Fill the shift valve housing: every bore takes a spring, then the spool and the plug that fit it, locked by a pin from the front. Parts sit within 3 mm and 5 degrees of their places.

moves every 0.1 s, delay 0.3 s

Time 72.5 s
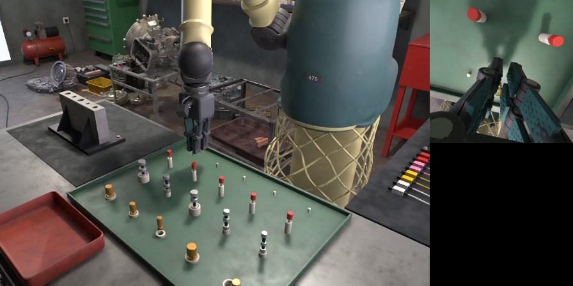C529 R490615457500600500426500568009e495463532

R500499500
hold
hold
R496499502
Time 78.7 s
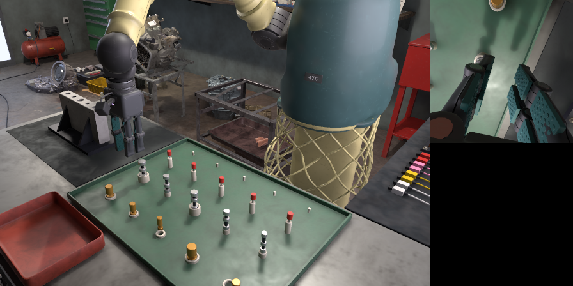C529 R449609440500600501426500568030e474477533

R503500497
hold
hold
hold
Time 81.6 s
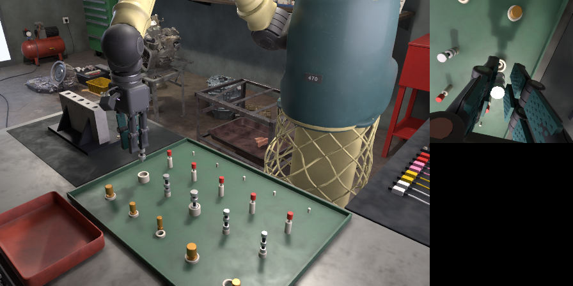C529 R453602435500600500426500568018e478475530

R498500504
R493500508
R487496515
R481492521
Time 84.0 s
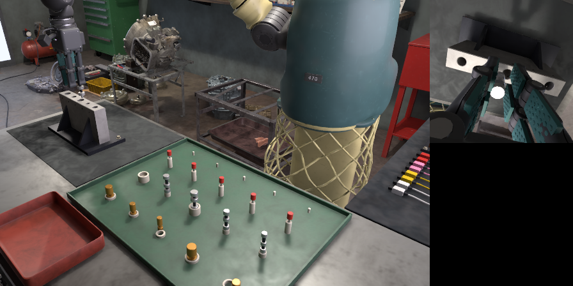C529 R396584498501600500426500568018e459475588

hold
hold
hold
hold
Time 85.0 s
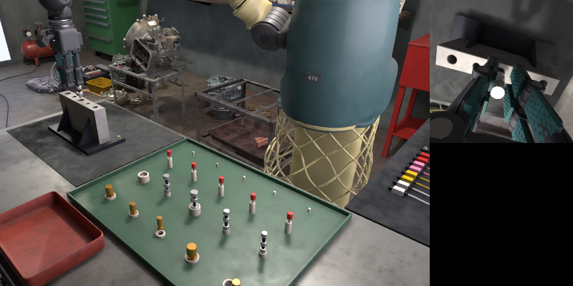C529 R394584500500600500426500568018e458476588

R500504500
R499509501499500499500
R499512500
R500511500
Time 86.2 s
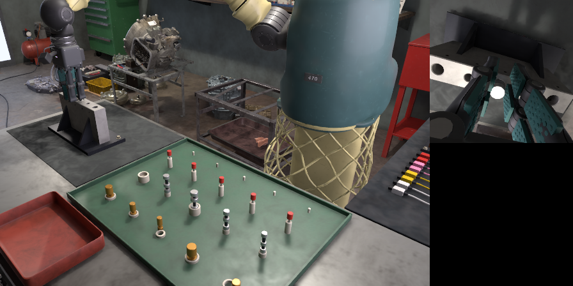C529 R394597500501600499426502568018e455480586

hold
hold
R501499499500500500515
R501499499500500500512
R501499500
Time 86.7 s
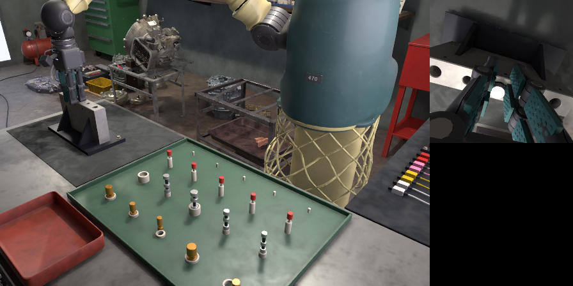C529 R394598500501600499426501568018e454481586

hold
R501496500
R502489498
R507486493
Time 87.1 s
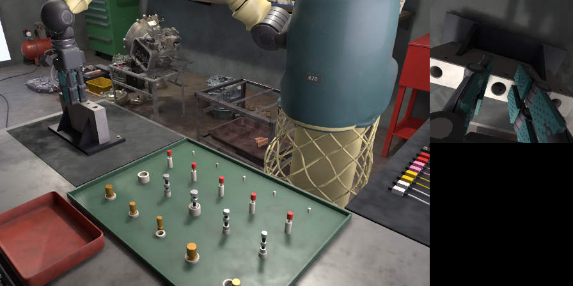C529 R394598499501600499426501568030e454481585

R513488487
R520492479e507493488
R526496471e508493481
R532498466e510492476
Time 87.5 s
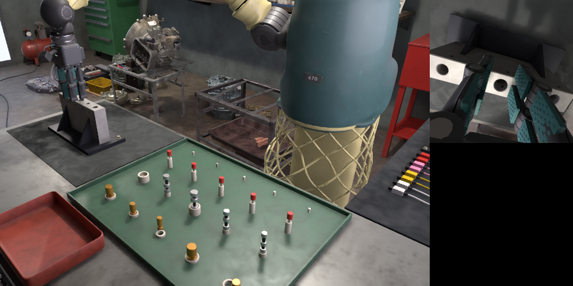C529 R395594498501600499426502568030e456479585

R537499463500500501500e511491472
R538499462e512491471
R537500462e512494470
R535502461e512496468
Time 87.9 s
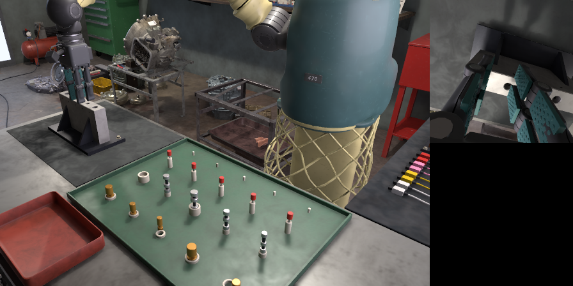C529 R406592487501600500426501568030e459476577

R535504461e512498467
R536508462e511499466
R537512463e511501465
R536514464e511503465
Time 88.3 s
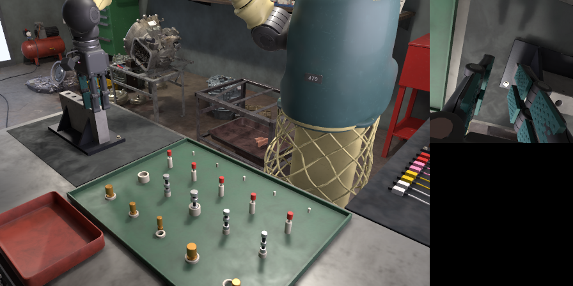C529 R422592470500600500426500568030e465472564

R535515463e512505465
R534515463e513507464
R535517463500500500500e514508463
R536517462e514510462
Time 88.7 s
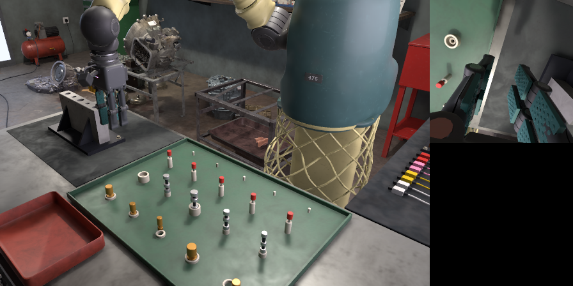C529 R437597454500600500426500568030e471472548

R534517463e514510464
R532514465e514510468
R530510468
R526506473
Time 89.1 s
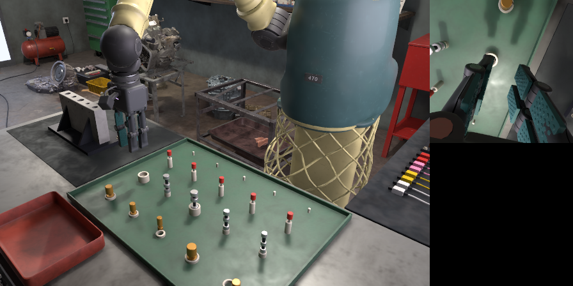C529 R453605437500600501426500568030e477476531

R522503479
R517502486
R511501490
R505500494
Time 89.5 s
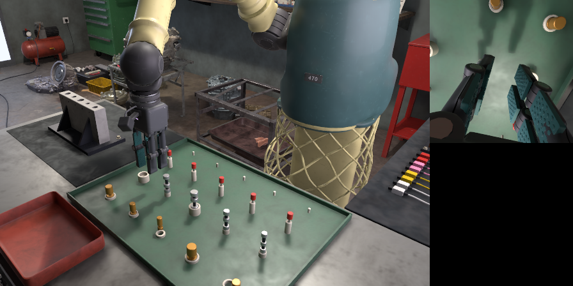C529 R465609423500600500427500568030e484480518

hold
hold
hold
R500500501
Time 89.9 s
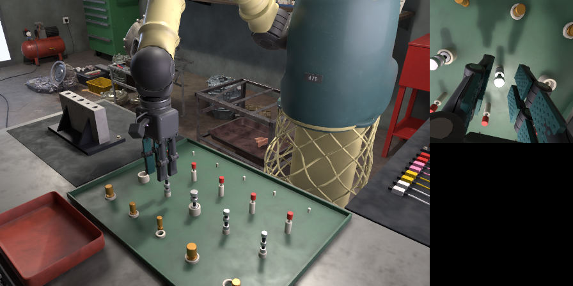C529 R471610418500600500426500568030e487481514

hold
R499500501
R499500501
hold
hold
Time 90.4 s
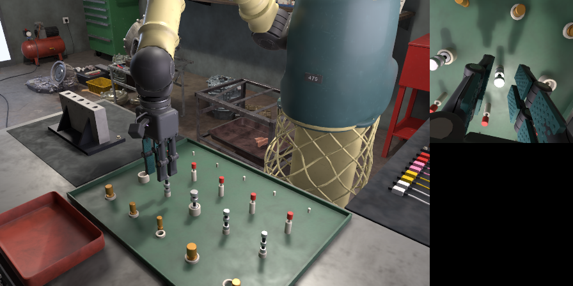C529 R471610418500600500426500568030e487481514

R500504500
R499509500
R500511500
R501510500
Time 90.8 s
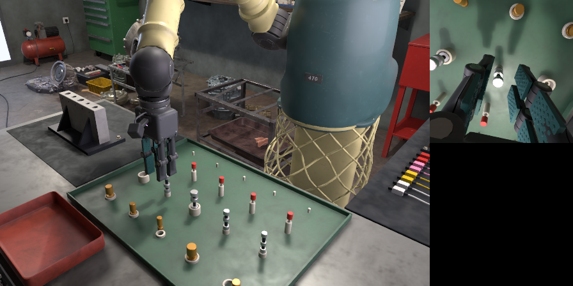C529 R470610419500600500426500568030e486481514

R501506500
R501502500
R500500500
R500500500500500500478
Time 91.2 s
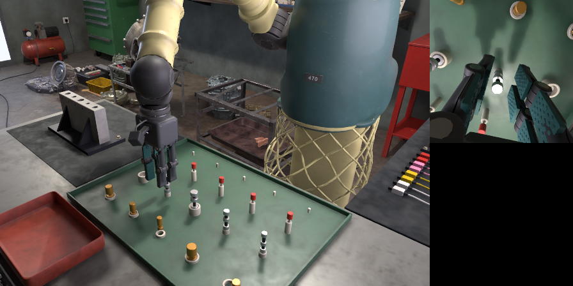C529 R470615419500600500426500568030e486483512

hold
R501500500
hold
R501499500
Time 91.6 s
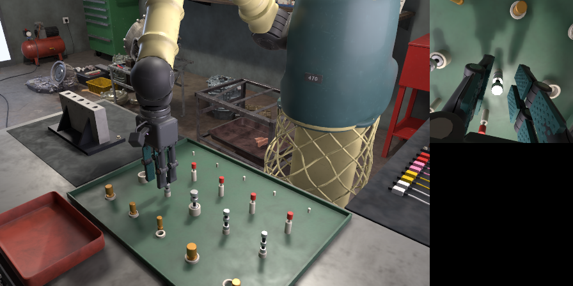C529 R470615419500600500426500568025e486483512

R500495500
R500489500500500500494
R500482500e499493508
R500477500e500492510
R499477500e502491509
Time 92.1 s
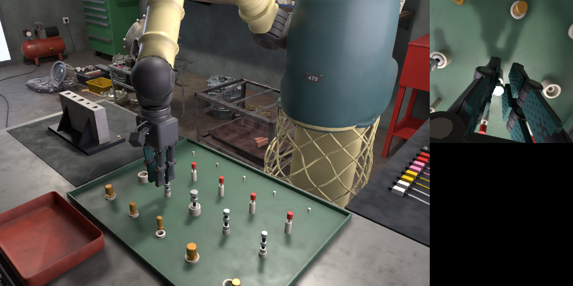C529 R470615419500600500426500568014e486483512

R500480499e503492507
R501486499e502494504
R502492500e501497502
hold
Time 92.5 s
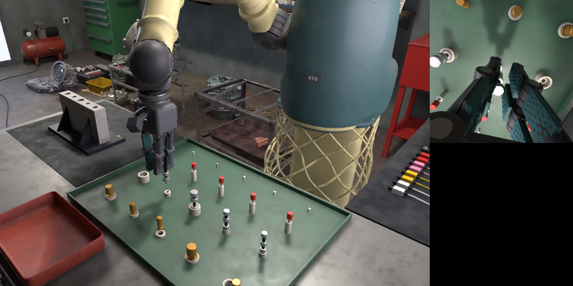C529 R470606419500600500426500568014e487479516

hold
hold
hold
hold
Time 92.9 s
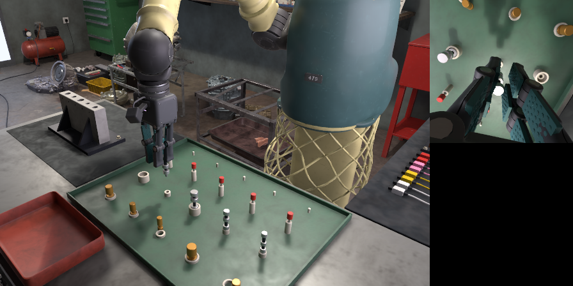C529 R470602418500600500426500568014e487477517

R500499499
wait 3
R498500503
R494500508
R486498515
R479496522
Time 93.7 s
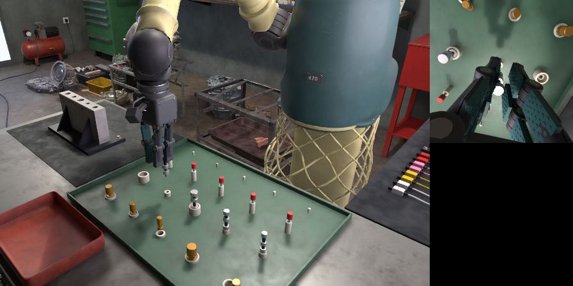C529 R470602418500600500426500568014e487477517

R474491529
R471486534e484490533
R469483537e484490536
R468483537e486491536
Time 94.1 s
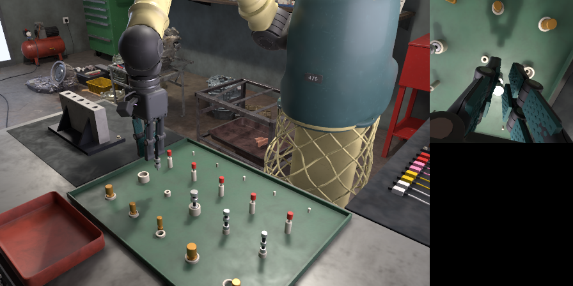C529 R463601426500600500426500568014e484476522

R468483536e487492536
R467482537e488492536
R466481538e488494537
R465481538e488495537
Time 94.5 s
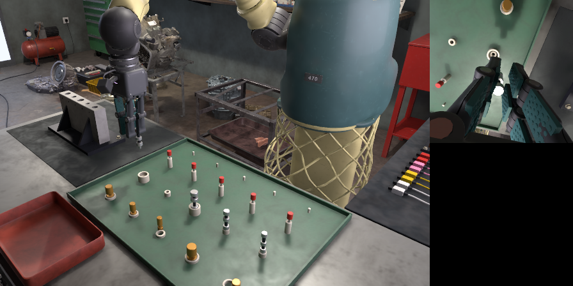C529 R449594442500600499426501568014e477472538

R465483536e489497535
R466485535e490499532
R466488536e490501531
R467492536e490502531
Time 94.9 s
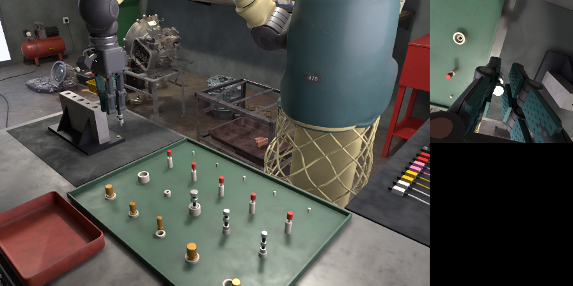C529 R434586458501600499426501568014e472469554

R469496535e490503528
R473498533e492504526
R479500526e493504519
R484503520e494504513
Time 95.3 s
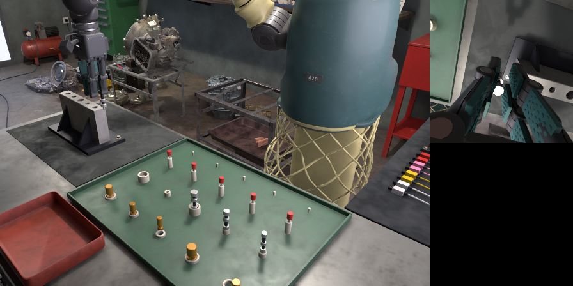C529 R419582474500600499426501568014e467469569

R490503511e496503507
R494504506
R497502503
hold
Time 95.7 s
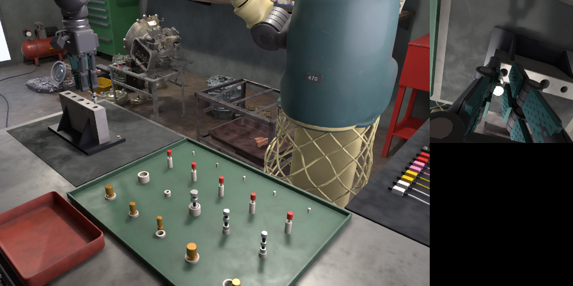C529 R410582485500600500426501568014e463471578

hold
hold
hold
R502503500501500501500
R504506500
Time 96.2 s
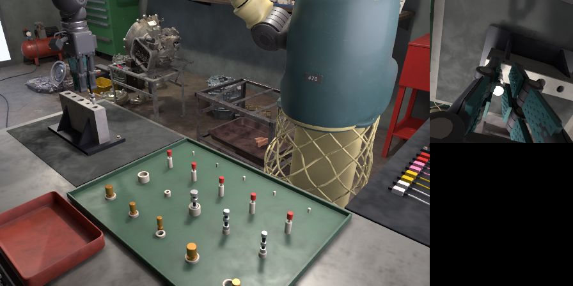C529 R409583486500600500426500568014e463472579

R503507500501500501500
R501507500
R500508500
R500509500
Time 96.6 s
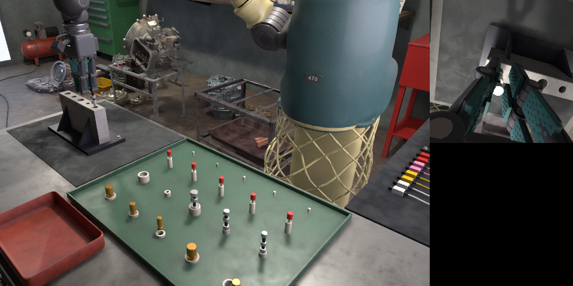C529 R410585486499600501426499568014e463472578

R500512500
R500514499
R501516500
R501516500
